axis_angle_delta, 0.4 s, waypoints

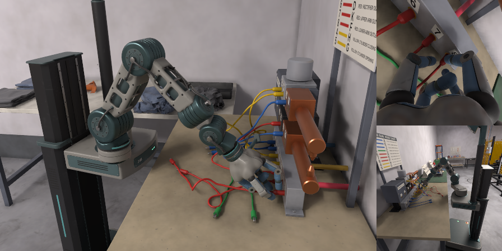R 671 -100 39, 63 19 -76, 29 -96 0, 26, tips 0 -23 158, 29 0 157, 0 22 157, 23 0 98. Base. Camera 758 -962 601, -35 86 -38, 93 36 -2

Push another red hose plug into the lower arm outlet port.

position: -0.7 -0.2 0.7; gripper: 2.6; thumb: 0.0 0.0 0.0; index: -0.1 0.0 0.0; middle: 0.0 0.0 0.0; ring: 0.0 0.0 0.1
base: 0.0 0.0 0.0
